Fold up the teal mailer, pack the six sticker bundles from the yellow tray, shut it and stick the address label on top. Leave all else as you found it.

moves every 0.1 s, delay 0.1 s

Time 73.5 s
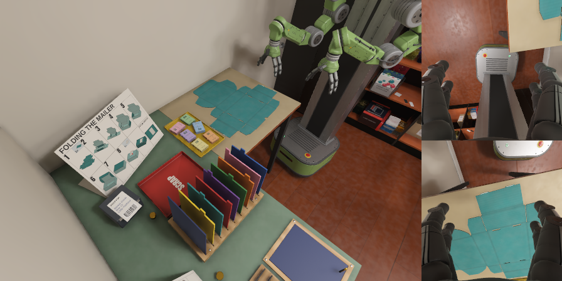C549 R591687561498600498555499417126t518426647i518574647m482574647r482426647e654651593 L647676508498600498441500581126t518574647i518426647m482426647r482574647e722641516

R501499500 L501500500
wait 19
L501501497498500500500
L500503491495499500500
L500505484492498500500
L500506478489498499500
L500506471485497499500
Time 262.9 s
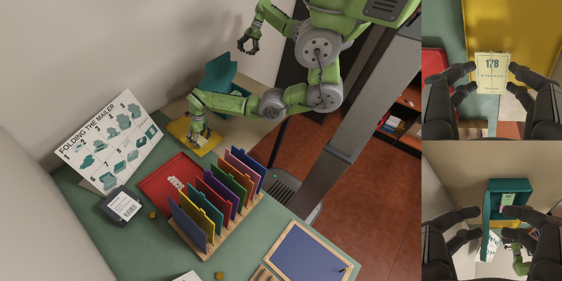C549 R552666566465585461571497429028t519478630i518522631m482522630r482478631e613614524 L485703438497600502570501572047t519532646i518469646m482469646r482532646e559630409

L500488502500501499500
hold
hold
hold
hold
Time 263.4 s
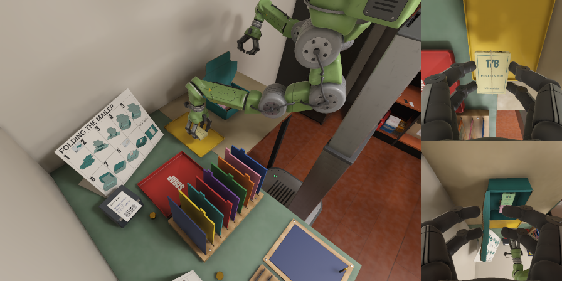C549 R552666566465585461571497429028t519478630i518522631m482522630r482478631e613614524 L484695441497600502572501570047t519532646i518469646m482469646r482532646e558627410

L507495528500514500500
L512492557500528500500
L514495568500533500500
L516499568500535499500
L520500567501536499500
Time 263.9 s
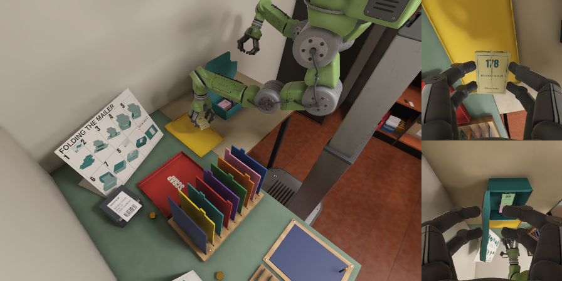C549 R552666566465585461571497429028t519478630i518522631m482522630r482478631e613614524 L489693461498600502591501542047t519532646i518469646m482469646r482532646e555626416

L525500564501537500500
Re499498501 L532499558501538500500e499502527
L538498554501539500500
L541498550501538499500
L541501547501537499500
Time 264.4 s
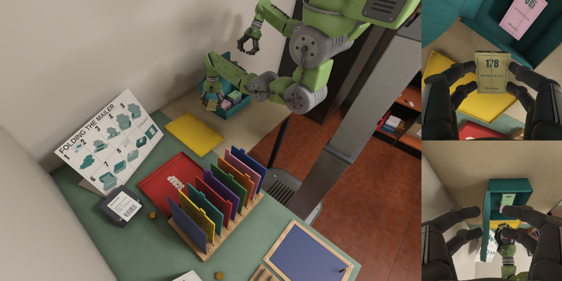C549 R552666567465585461571497429028t519478630i518522631m482522630r482478631e613614524 L506693495500600502596501473047t519532646i518469646m482469646r482532646e553626431

L534513538501531499500
L524525526501522500500
L512527513501511500500
L504523503
L501513498501501500500
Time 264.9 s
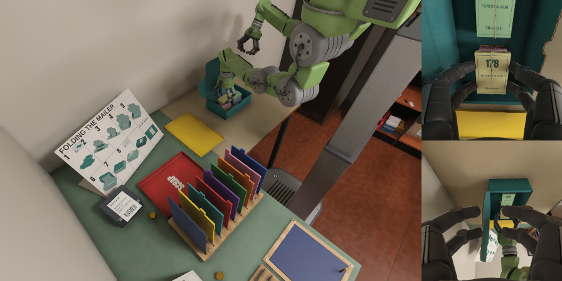C549 R552666567465585461571497429028t519478630i518522631m482522630r482478631e613614524 L523702512501600501573499431047t519532646i518469646m482469646r482532646e555627442

L500504497
L500499498501500500500
hold
Lt500490498i500514497m500515497r500485497
Lt500497499i500505499m500505499r500495499
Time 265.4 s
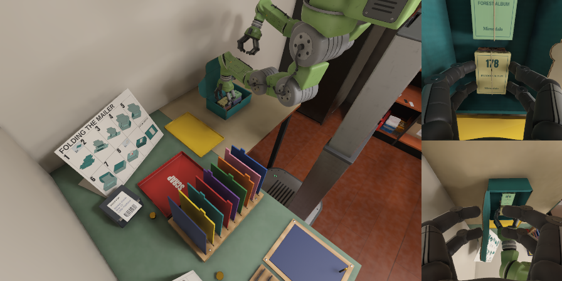C549 R552666567464585461571497429028t519478630i518522631m482522630r482478631e613614524 L523705512502600502572500431047t519532646i518469646m482469646r482532646e555628442

Lt500501500i500499500m500499500r500501500
Lt500501500i500499500m500499500r500501500
Lt500502500i500498500m500498500r500501500
Lt500502500i500498500m500498500r500502500
Lt500505500i500494500m500494500r500506500
Lt500505500i500494500m500494500
hold
